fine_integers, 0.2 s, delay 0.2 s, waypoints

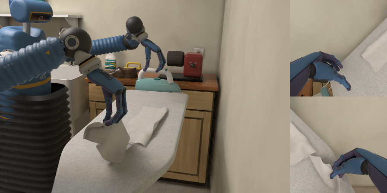R 755 -621 1011, -6 0 -100, 100 0 -6, 2, tips 15 30 144, 24 48 143, 6 46 142, -10 44 138. L 755 -14 1051, -2 0 -100, -100 3 2, 50, tips 15 -9 144, 23 -74 142, 6 -74 142, -11 -74 137. Camera 1007 -1290 1294, -21 94 -29, 98 22 2
75450,-62095,101123,-21973,-21885,672,183,1502,3012,14436,2353,4764,14272,623,4626,14182,-1036,4415,13847,75479,-1388,105134,21786,-22364,-218,4966,1457,-899,14387,2324,-7357,14206,578,-7373,14206,-1077,-7434,13723

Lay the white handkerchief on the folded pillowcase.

75027,-57033,107494,-21980,-21913,633,0,1580,4687,14308,2123,3845,13863,592,4265,13989,-998,4031,13657,75458,-1429,105076,21779,-22371,-215,4973,1464,-759,14371,2317,-7325,14193,575,-7376,14202,-1073,-7345,13756
